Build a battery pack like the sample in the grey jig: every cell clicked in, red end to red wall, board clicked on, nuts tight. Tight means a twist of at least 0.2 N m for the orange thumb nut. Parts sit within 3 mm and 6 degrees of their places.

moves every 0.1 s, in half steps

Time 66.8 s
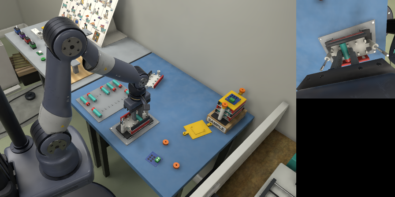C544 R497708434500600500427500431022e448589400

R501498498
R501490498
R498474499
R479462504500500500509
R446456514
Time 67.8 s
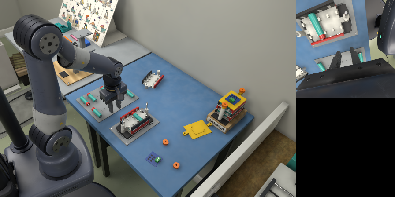C544 R470704442501600500427500431031e432585394

R397530528
R414524522
R439516515
R467510510501500503500
R488504503
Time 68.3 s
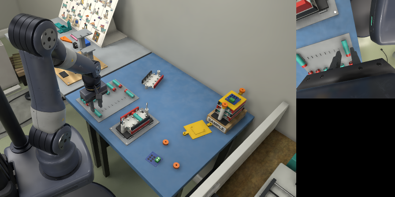C544 R450709447501600500427500431031e429585397

hold
hold
hold
hold
R501512498
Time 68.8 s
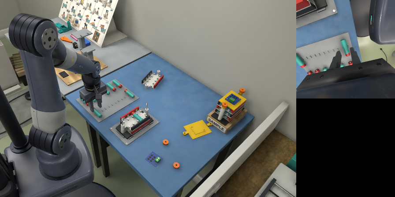C544 R450710447500600500427500431031e429585397

R501526498
R501530498
R501526498
R499516497
R501506498
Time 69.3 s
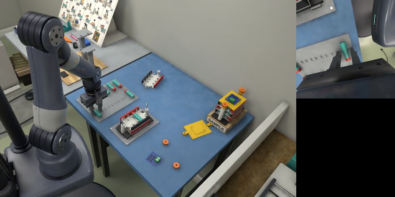C544 R450716447500600500427500431031e432586403

hold
R501500498500500500469
hold
hold
hold
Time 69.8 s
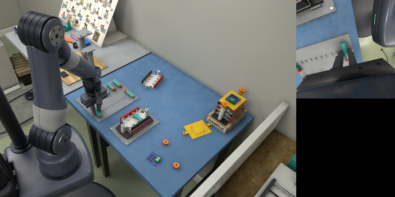C544 R450716447500600500427500431017e432587404

R501496498
R503484497
R513472495
R538458483
R564448473
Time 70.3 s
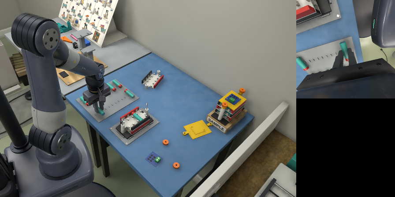C544 R455709445500600500427500431017e431585398

R584446466
R594452464
R597456457
R595464451
R586478441
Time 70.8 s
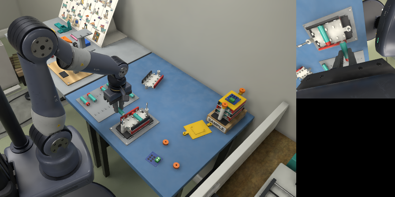C544 R480697434499600500427500431017e431584390

R573492436
R547508451
R523518471
R509514489
hold
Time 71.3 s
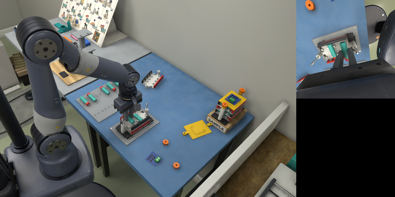C544 R488700425500600500427500431017e435585390

hold
hold
R499500497
hold
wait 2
R500510500
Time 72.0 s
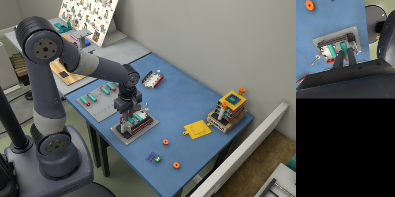C544 R488700425500600500427500431017e435585390

R500522500
R500528500
R500528500
R498528499
R498522499
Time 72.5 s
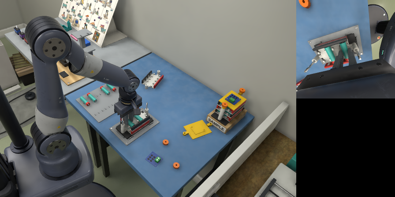C544 R488706425500600500427500431017e440586393

R498516499
hold
hold
R498510499500500500515
R498510499500500500505
R501508498
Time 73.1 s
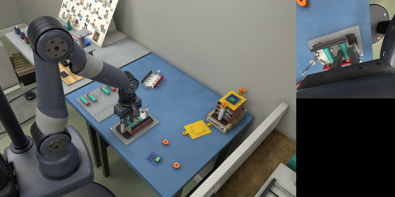C544 R488708425500600500427500431024e441586394

R501500498
R500490500
R500474500
R492456509
R475438528
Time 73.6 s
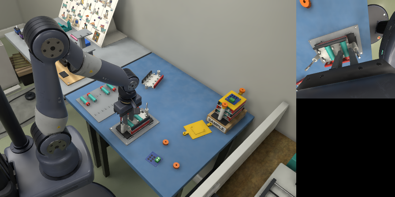C544 R488704426500600500427500431022e437585392

R463450556500500500509
R464484585
R479514604
R500526611501500503500
R512532614
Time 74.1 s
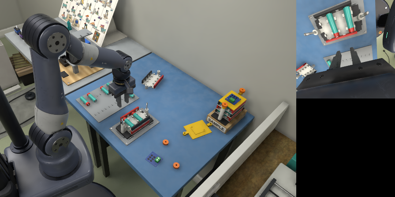C544 R482700449500600499427500431031e439587400

R516534611
R515532608
R514532604
R514528589
R511518561
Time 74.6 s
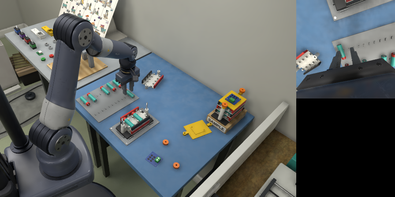C544 R486708477500600499427499431031e449596422

R506510531
R502504512
hold
hold
hold
hold
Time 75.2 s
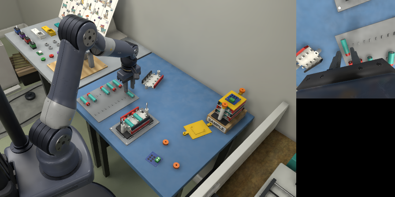C544 R486710481500600500427500431031e450599425

R502512496
R502524496
R499528497
R498526499500500500469
R501516498
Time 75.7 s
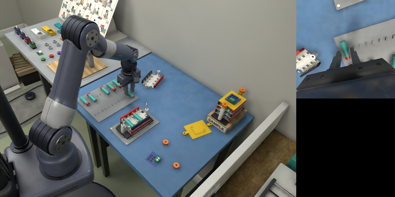C544 R486715481500600500427499431026e452601427

R501504498
hold
R499496497
R501486494
R503470484
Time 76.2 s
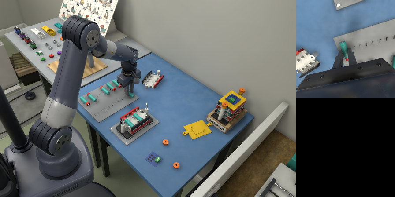C544 R486715481500600500427500431017e452600427

R506454455
R511446424
R515448404
R518454397
R521458394
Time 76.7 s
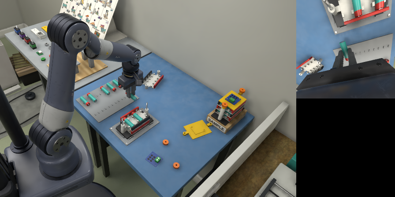C544 R490703462500600501427500431017e447591410

R528462394
R543476403
R557490418
R548506444
R527516472
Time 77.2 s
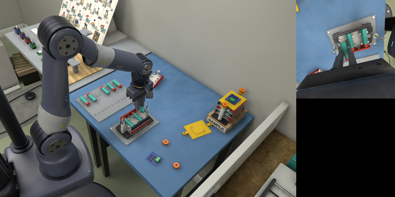C544 R501698439499600501427500431017e446588399

R511514489
hold
hold
hold
hold
R500510500
